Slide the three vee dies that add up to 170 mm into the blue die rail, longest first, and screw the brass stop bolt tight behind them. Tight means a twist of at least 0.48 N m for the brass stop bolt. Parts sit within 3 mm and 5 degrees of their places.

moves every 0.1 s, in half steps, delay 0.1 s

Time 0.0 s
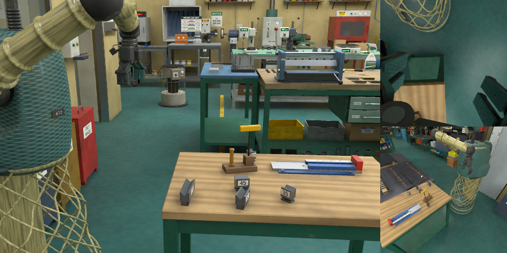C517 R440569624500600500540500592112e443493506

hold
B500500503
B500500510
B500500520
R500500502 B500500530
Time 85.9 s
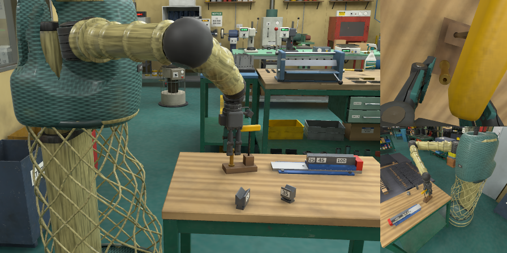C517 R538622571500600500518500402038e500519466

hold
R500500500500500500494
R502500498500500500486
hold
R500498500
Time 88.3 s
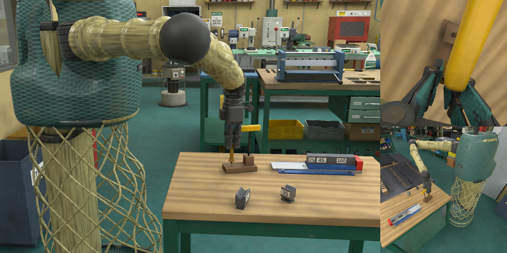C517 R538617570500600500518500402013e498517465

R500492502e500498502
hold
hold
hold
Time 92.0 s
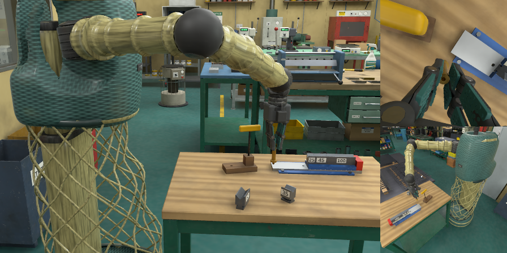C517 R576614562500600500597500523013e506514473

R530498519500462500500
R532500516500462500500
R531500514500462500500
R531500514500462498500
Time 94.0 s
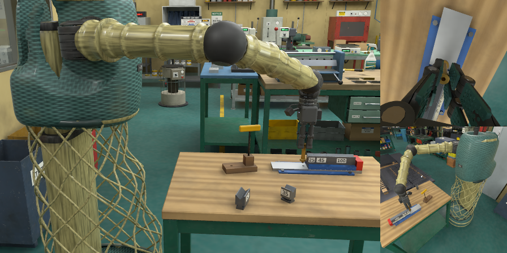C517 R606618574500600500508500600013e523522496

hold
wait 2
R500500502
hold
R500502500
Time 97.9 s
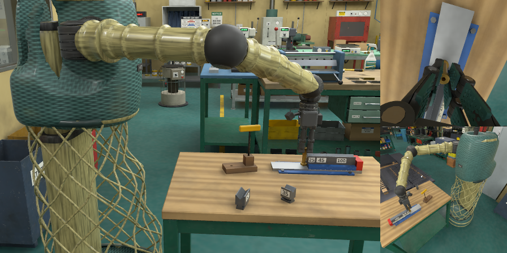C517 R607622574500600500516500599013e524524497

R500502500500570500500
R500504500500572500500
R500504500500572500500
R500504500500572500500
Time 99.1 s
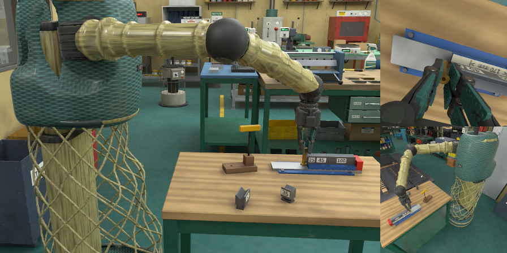C517 R607623574500600500599500485013e525520499

R500502500500572500500
R500504500500572500500
R500504500500572500500
R500504500500572500500
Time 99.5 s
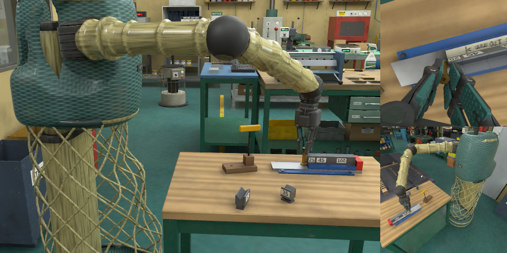C517 R607623574500600500577500437013e525518499

R500502500500572500500
R500502500500572500500
R500504500500572500500
R500504500500572500500
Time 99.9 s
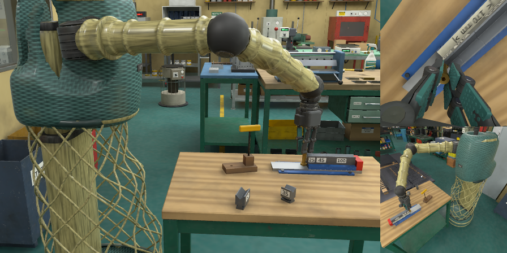C517 R607623574500600500534500406013e525517500

R500502500500572500500
R500502500500572500500
R500504500500572498500
R500504500500572498500
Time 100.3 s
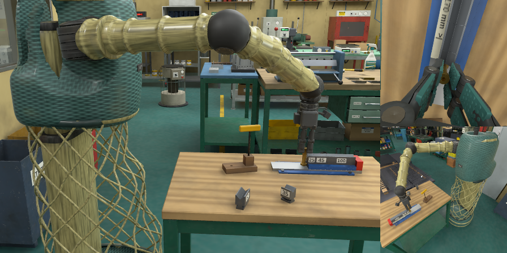C517 R607623574500600500481500402013e526515501

R500504500500572500500
R500502500500572500500
R500502500500570500500
R500504500500570500500
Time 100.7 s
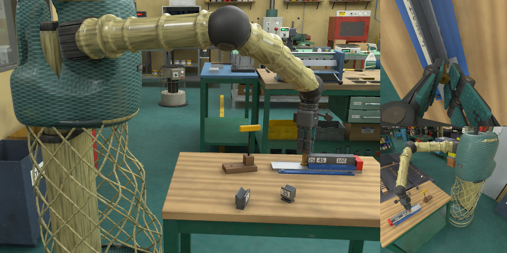C517 R607623574500600500433500426013e526512502

R500504500500572500500
R500502500500572500500
R500502500500572500500
R500504500500572500500
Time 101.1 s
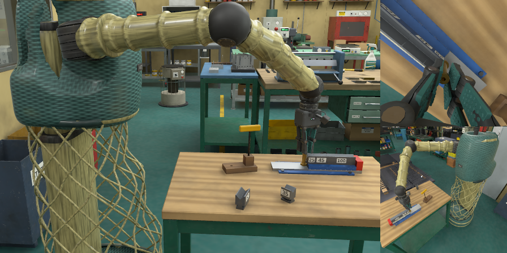C517 R607623574500600500405500470013e526510504

R500504500500566500500
R500502500500556500500
R500502500500536500500
hold
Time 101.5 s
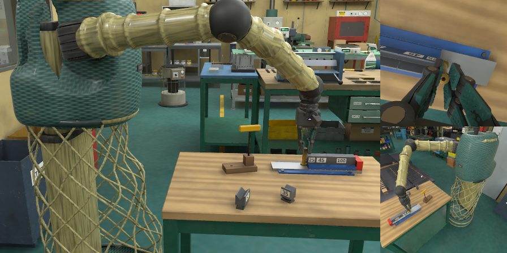C517 R607623574500600500402500518013e527507505

hold
R500502500500500500500
hold
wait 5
R500500500500500500514
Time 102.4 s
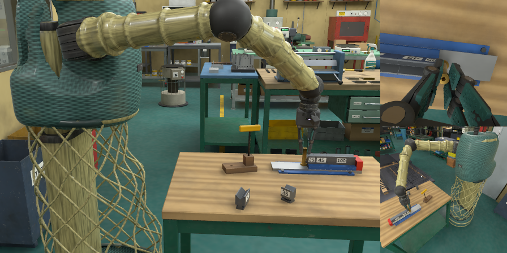C517 R607623574500600500403500525013e527507505

R500500500500500500509
hold
hold
hold
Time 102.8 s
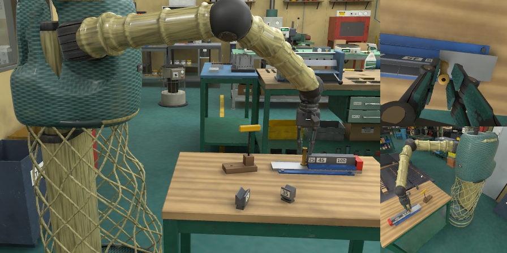C517 R607623574500600500403500525022e527507505

hold
R500500502500490500500
R500500502500458500500
R500500500500426500500
R498498500500410500500
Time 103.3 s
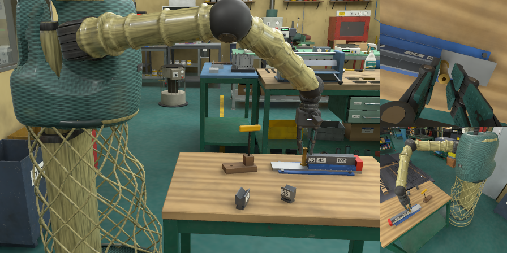C517 R607623574500600500400500504022e527507505

R498500500500408500500
R498500500500406500500
R500500502500406500500
R500498502500408500500
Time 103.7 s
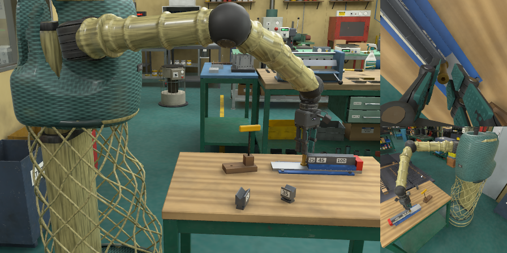C517 R606623574500600500420500440022e526510503

R500500500500408500500
R500500500500408500500
R500502500500408500500
R500500500500408500500
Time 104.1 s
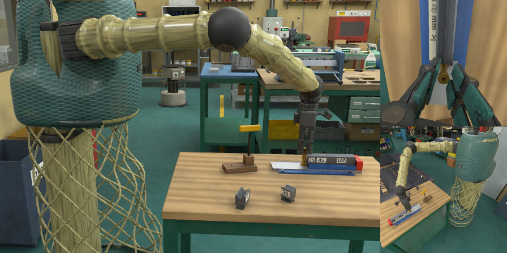C517 R607623574500600500476500403022e526513502

R500498500500408500500
R498498502500406500500
R498500502500406500500
R500502502500408500500
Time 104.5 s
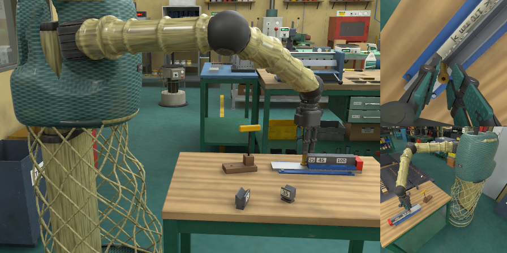C517 R606623574500600500544500410022e525515501

R500500500500408500500
R500500500500408500500
R500498500500412500500
R500500500500442500500
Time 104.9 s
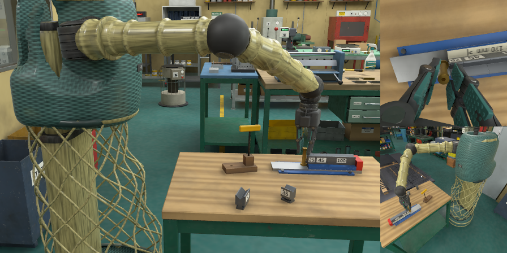C517 R607623574500600500591500458022e525517500

R500500500500478500500
hold
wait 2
R500498500500500500478
hold
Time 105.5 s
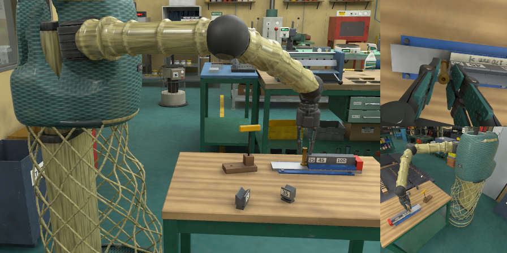C517 R607623574500600500597500475022e525518499

hold
hold
hold
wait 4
R500500500500506500500
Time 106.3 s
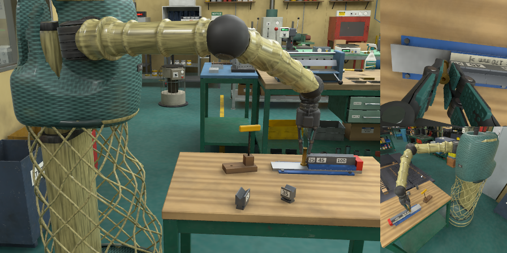C517 R607623574500600500597500475013e525518499

R500500500500518500500
R500500500500528500500
R498500500500530500500
R498500500500532500500
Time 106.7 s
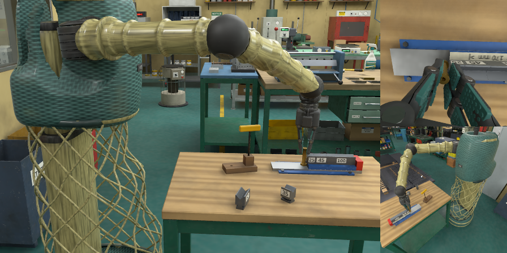C517 R607623574500600500593500464013e525518500

R498500500500532500500
R500500500500530500500
R500500502500530500500
R500500502500532500500
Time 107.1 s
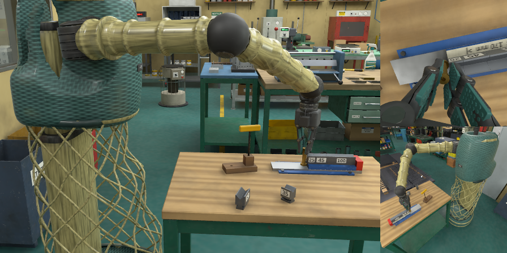C517 R607623574500600500583500444013e525517500

R500500500500532500500
R500500500500530500500
R500500500500530500500
R500500500500532500500
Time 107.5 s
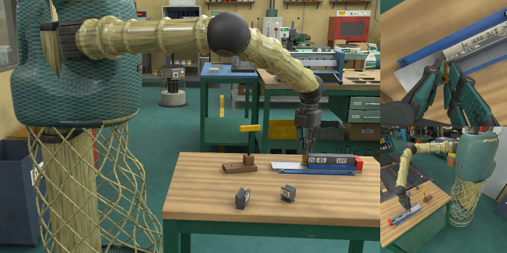C517 R607623574500600500567500426013e525516500

R500500502500532500500
R500500502500530500500
R500500502500530500500
R500500500500532500500
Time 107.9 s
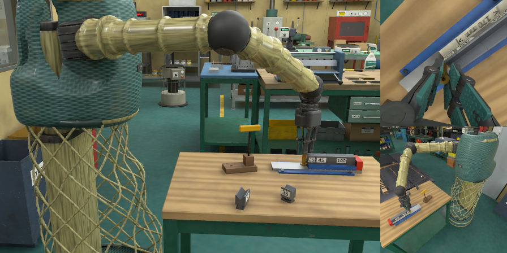C517 R607623574500600500548500412013e525515501

R498500500500532500500
R498500500500524500500
R500500500500512500500
hold
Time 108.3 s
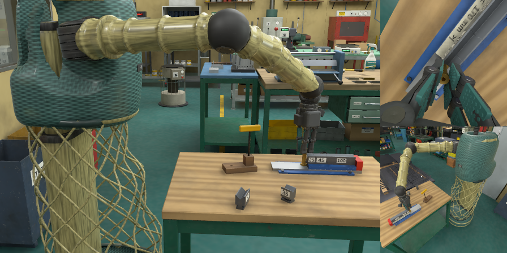C517 R607623574500600500528500404013e526514501

hold
R500500502500514500500
R500500502500542500500
R500500502500566500500
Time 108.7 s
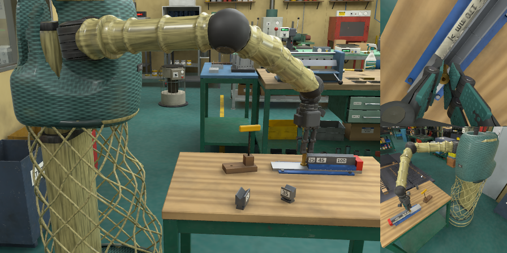C517 R607623574500600500523500403013e526514501

R500500500500574500500
R498500500500574500500
R498500500500574500500
R500500500500576500500
